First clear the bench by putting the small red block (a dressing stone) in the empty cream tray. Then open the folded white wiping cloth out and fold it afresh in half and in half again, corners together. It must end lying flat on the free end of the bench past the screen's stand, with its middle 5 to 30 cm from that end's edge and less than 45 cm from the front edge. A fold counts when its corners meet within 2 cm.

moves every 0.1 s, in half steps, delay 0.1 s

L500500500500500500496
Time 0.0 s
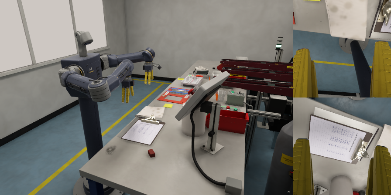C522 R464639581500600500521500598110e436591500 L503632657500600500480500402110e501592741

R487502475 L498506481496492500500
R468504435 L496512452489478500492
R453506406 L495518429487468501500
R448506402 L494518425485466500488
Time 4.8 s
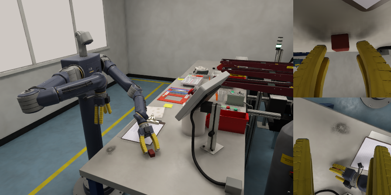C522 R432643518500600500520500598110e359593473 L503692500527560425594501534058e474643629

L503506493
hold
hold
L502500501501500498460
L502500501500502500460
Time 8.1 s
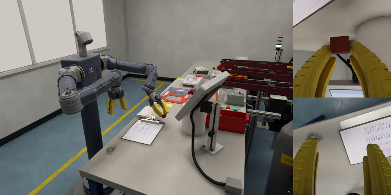C522 R449649555500600500575500566089e403599480 L530669581546565440579501562027e508618699

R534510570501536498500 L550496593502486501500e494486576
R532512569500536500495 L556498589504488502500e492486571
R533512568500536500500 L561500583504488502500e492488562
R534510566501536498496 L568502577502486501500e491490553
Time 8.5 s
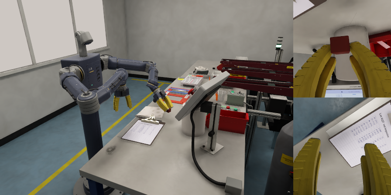C522 R456651570500600499590501544081e422604490 L541668600551567446572500569027e507615715

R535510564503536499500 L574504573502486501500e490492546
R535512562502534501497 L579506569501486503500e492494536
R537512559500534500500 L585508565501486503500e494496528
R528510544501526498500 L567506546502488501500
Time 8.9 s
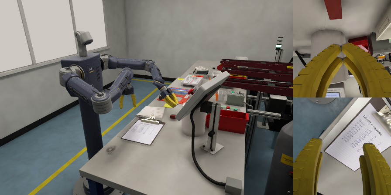C522 R464653584499600500598501518076e436610502 L557669616556568452565501576000e505613726

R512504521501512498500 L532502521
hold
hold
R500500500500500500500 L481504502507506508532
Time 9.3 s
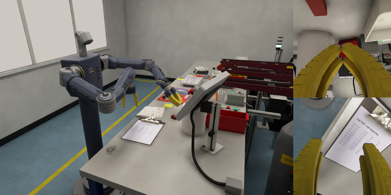C522 R466654588500600500600500509076e442612507 L564670620557568455562500579000e505613728

L463510503514510517540
R500500500 L456512504518512519540
L460516502518512519540
L469522497520512520540
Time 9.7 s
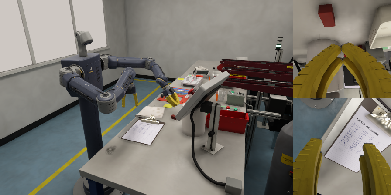C522 R466654588500600500600500509076e442612507 L556672621546578458567499574002e506608727

L476532489519510522540
L481536485520510520539
L482534485519508517500
L489520491512504512500
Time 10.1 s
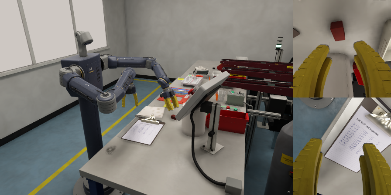C522 R466654588500600500600500509076e442612507 L551679619531589467573500569054e508605719

L495506496
hold
hold
L504528495506492507496
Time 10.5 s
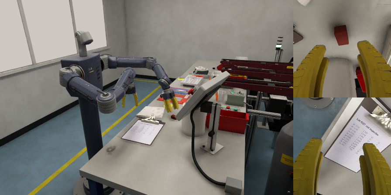C522 R466654588500600500600500509076e442612507 L550680618528591470573500568061e509604715

L510556492512484512500
L510560487511484509500
L509548491506490505500
L510538493504496502497
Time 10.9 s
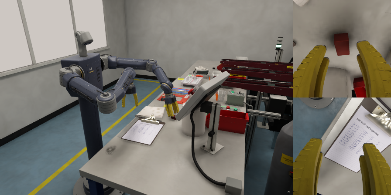C522 R466654588500600500600500509076e442612507 L552690616524595478567500574058e509608707

L508532493
L504518495
hold
hold
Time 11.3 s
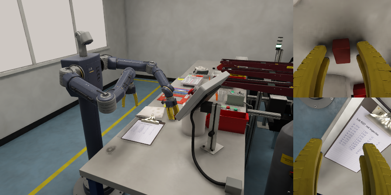C522 R466654588500600500600500509076e442612507 L554696615523595480566500575057e509612703

L500500500
L500500500500500500460
L500500500500500500460
L500500500500500500460
L500500500500500500460
L500500500500500500460
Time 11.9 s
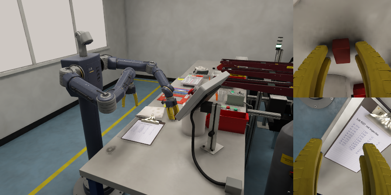C522 R466654588500600500600500509076e442612507 L554696615523595480566500575046e509612703

L500500500500500500466
hold
hold
hold
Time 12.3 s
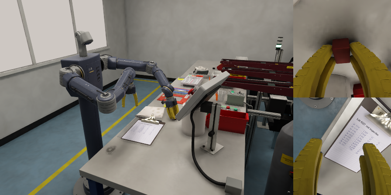C522 R466654588500600500600500509076e442612507 L554696615523595480566500575028e509612703

hold
L506466505e503472508
L512432512e506450516
L519416517
L523426522500498500500
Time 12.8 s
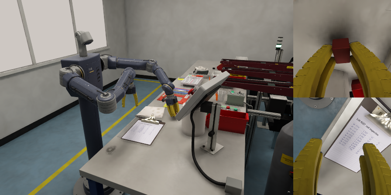C522 R466654588500600500600500509076e442612507 L555689616524595479566500575028e510607705

L535440529500496500500
L546456539500494500500
L561474550498492499500
L571488556498488499500
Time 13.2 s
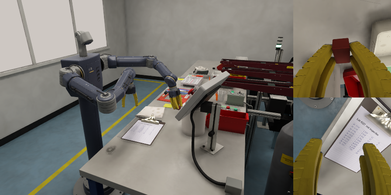C522 R466654588500600500600500509076e442612507 L562676622524595480564500577028e510599709

L578498562499488497500
L581502563499488497500
L582502566499486497500
L579502562500486496500
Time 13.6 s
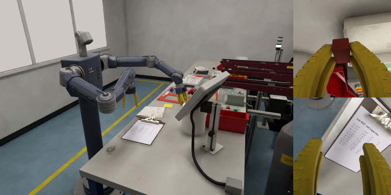C522 R466654588500600500600500509076e442612507 L578674635526595481558501582028e509600712

L572510555500488496500
L560522547499490497500
L541544530
L523560513501498498500
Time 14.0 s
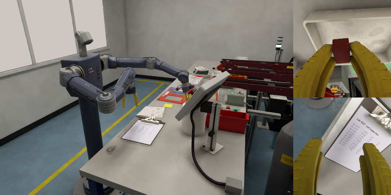C522 R466654588500600500600500509076e442612507 L593677647529594483550501587028e510604710

L510564502
L504558500
L501548498
L500534500
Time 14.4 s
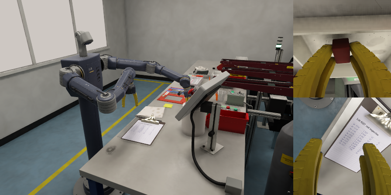C522 R466654588500600500600500509076e442612507 L597690649529594483549500587028e509613705

L500518500
hold
hold
hold
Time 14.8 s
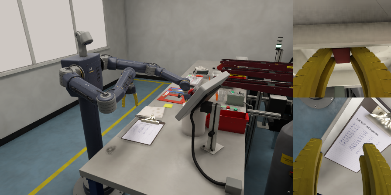C522 R466654588500600500600500509076e442612507 L597694649530594483549500587028e509616703

R500500500500500500480 L500500500500500500524
hold
hold
L498502499
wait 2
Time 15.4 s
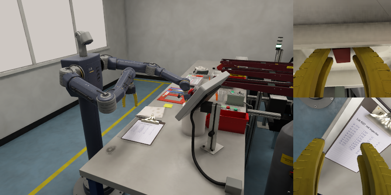C522 R466654588500600500600500509062e442612507 L597695649530594483549500587048e509616703

hold
hold
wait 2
L497478501
L492440503
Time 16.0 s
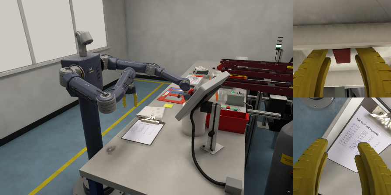C522 R466654588500600500600500509058e442612507 L597694649530594483549500587051e509616703

L484412506500498500500
L478408510499494502500
L471426515498488504500
L461452524499480506500
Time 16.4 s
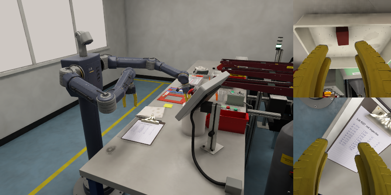C522 R466654588500600500600500509058e442612507 L593677651530594484547500589051e509605712

R505502509500504500500 L452476529499472508500
R512504521500512500500 L448488531498466510500
R522508539500520500500 L447492535498464510500
R531512553500528500500 L445494534498464510500
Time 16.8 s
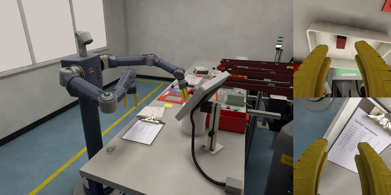C522 R468655591500600500600500503058e443613509 L583672657529595489526504596051e507599723

R534514560500534500500 L445494534498464510500
R535514562500534500500 L445496534498464510500
R537514563500534500500e540510562 L445494534498464510500
R537514563499534497500e538506561 L445494534498464510500
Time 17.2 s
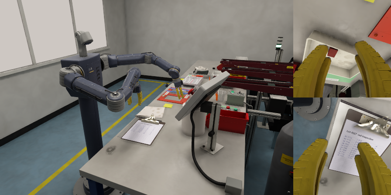C522 R475658604499600500598501479058e452617521 L571670664525597494499506600051e504596733

R535512562499534497500e534504560 L447494535498464510500
R535512562501534498500e533500559 L445494534498464510500
R537514563501534498500e530504560 L447494535498464510500
R537514563501536498500e527500561 L446494532498464510500
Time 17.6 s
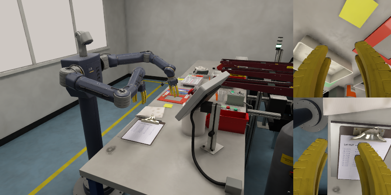C522 R483661618500600499589500455058e460617535 L559669672520598498472508596051e501594742

R537514563501534498500e526498560 L446494532498464510500
R538512561501534498500e523502561 L446494532498464510500
R535514562501534498500e520498562 L445494534498464510500
R535514562501534498500e519500564 L445494534498466510500
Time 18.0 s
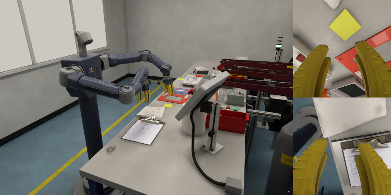C522 R491664631500600500574500433058e466617548 L547668679514599500447507584051e497594751

R537512563501534498500e517506565 L446492532498466510500
R537514563501534498500e514502566 L446492532498464510500
R529510548501526498500e511494549 L448494533498464510500
R513504524501514498500e505494522 L445494534498464510500
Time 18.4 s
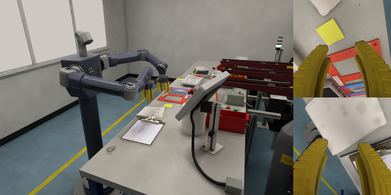C522 R499667645500600499555500417058e470617563 L535666686508600501426505567051e491594759

L446494532498464510500
L446494532496466509500
L458496525497474507500
L479498512500486504500
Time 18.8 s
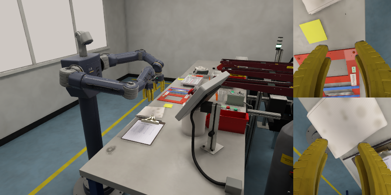C522 R500667646500600500552500415058e470616566 L524665693501600500411501546051e485595768

hold
hold
hold
R521534503
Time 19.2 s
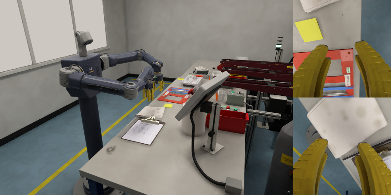C522 R500667646500600500552500415058e470616566 L522664694500600500410500543051e483595770

R541566506
R549582509
R545580507500498500500
R532572506e496524523
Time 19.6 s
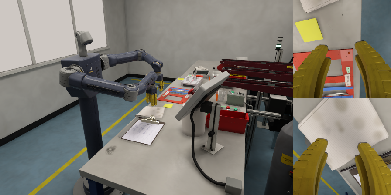C522 R508680648500600500552500415058e470622570 L523664694500600500410500543051e483595770

R521564503
R510554502
R502548501
R501534498
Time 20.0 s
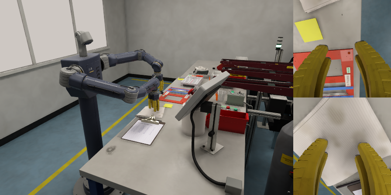C522 R512693648499600500553500415058e469627574 L523664694500600500410500543051e483595770

R500524500
R500512500
hold
hold
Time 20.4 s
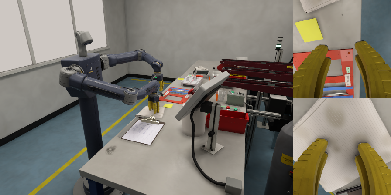C522 R512697648500600500553500415058e468630575 L523664694500600500410500543051e483595770

hold
R522506490
R543506482
R554506478
R554506478
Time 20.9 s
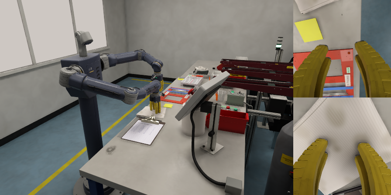C522 R516697647500600500553500415058e468629576 L523664694500600500410500543051e483595770

R554506478
R554506478
R554506478
R556506479
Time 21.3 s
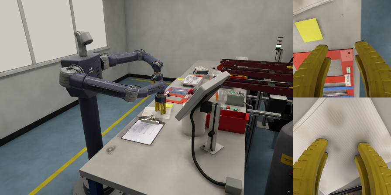C522 R527697643500600500553500415057e469627580 L523664694500600500410500543051e483595770

R556508479
R550508481
R530506487
R511506494
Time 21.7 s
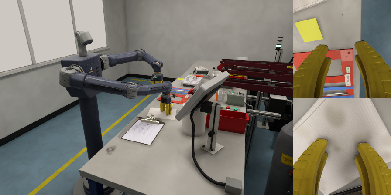C522 R538697639499600500553500415057e470624588 L522664694500600500410500543051e483595770

hold
hold
R498482499500500500492
R493462506500500500490
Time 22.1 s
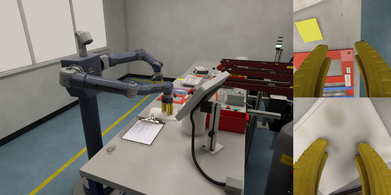C522 R540697638500600500553500415058e470624589 L523664694500600500410500543051e483595770

R472460523500500500488e504490477
R450476539
R433490551500500500492
R425498558499500502489
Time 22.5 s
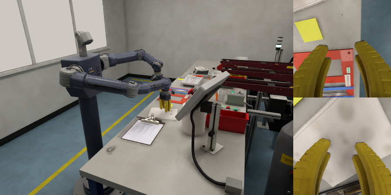C522 R534690642500600500553500415047e471622584 L523664694500600500410500543051e483595770

R426504556
R436510550501498503500
R459524532
R482538516
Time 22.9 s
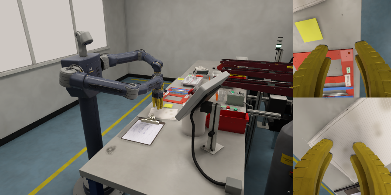C522 R519690654500600500553499415038e470624583 L523664694500600500410500543051e483595770

R496538505
R500526500500500500500
R500514500
hold
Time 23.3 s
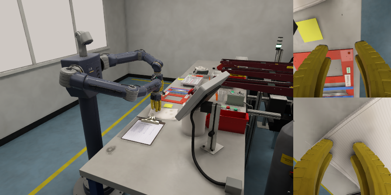C522 R517697656500600500554500416038e469628585 L522664694500600500410500543051e483595770

hold
R499510497500500500490
R499510497500500500490
R501510498500500500490
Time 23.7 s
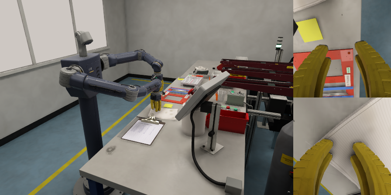C522 R517697656500600500554500416038e469629585 L522664694500600500410500543051e483595770

hold
R501510498498500499490
R499510497498500499490
R499510497500500500490
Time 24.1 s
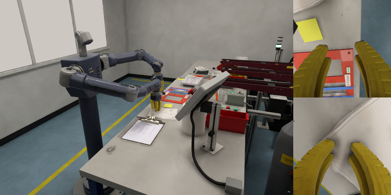C522 R517697656500600500554500416030e469629585 L523664694500600500410500543051e483595770

Re497512503
hold
R501508498498500499490
R501508498498500499490
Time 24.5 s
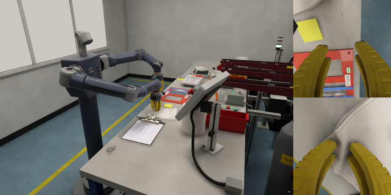C522 R517697656500600501554501416023e468629584 L523664694500600500410500543051e483595770

R501508498498500499490
R501508498500500500490
R498508499500500500492
R499506497500500500493
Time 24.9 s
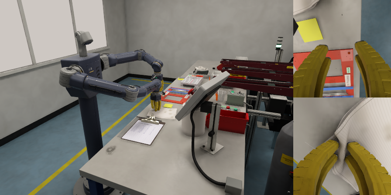C522 R517697656500600500554500416014e468629585 L523664694500600500410500543051e483595770

R501506498499500502495
hold
R500504500498500499500
hold
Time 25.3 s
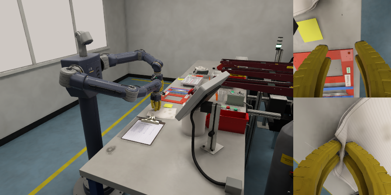C522 R517698656499600500554501416005e468629585 L523664694500600500410500543051e483595770

hold
R501506498500500500490
hold
hold
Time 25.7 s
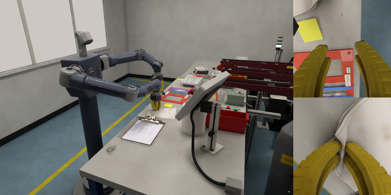C522 R517698656500600500554500416004e468629585 L523664694500600500410500543051e483595770

hold
hold
hold
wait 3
R501502498
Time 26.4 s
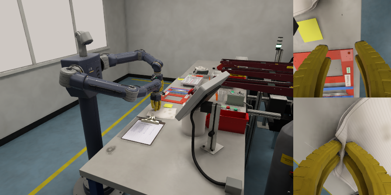C522 R517697656500600500554500416004e468629585 L523664694500600500410500543051e483595770

R504492491
R510480483
R514474478504500502500
R515472476506500505500
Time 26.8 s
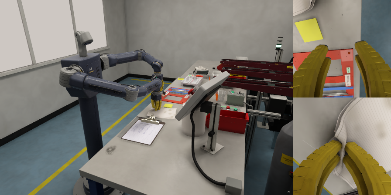C522 R518695653500600500554500416003e469628583 L523664694500600500410500543051e483595770

R520476470512500508500
R524478462517500510500
R525482459520500514500e494508464
R528484458522500514500
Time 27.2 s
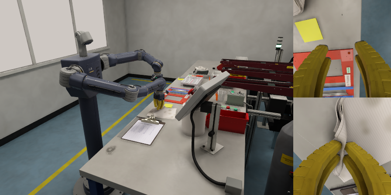C522 R523690646494599510553512416003e469626577 L523664694500600500410500543051e483595770

R525486459522500514500
R525484459521500512500
R515490476515500507500
R506496492
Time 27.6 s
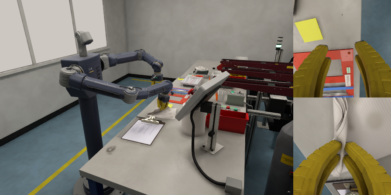C522 R528686638484595525551530420003e469626571 L523664694500600500410500543051e483595770

R500500500
hold
hold
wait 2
L496510485495488502497e503504497
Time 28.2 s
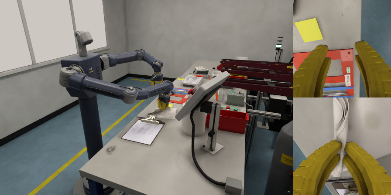C522 R528686638484595526551531420003e468627570 L523664694500600500410500543051e483595770

L494522471490476502500e505514494
L492526464488470501500
L493524462488470501500
L494524464488470501496
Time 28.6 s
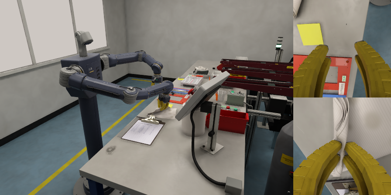C522 R528686638484595526551531420003e468627570 L521669688499600494404501526050e484598768

L494524464487470501500
L492526464487472501497
L492524464488472501496
L494524464488470501500
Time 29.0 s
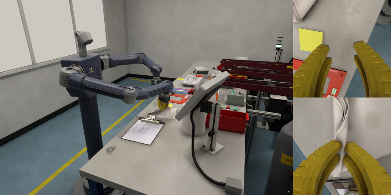C522 R528686638484595526551531420003e469627570 L520674680501599485400501505046e485604767

L495522467488472501500
L497514479493482501500
hold
hold
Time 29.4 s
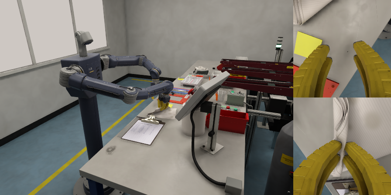C522 R528686638484595526551531420003e468627570 L519678674502598480401500488046e486609765

L499500502
R498502504498500499500 L499500506498502499496
R489508519491500496500 L496498529496512500500
R477512536481500489500 L490496555493522501500
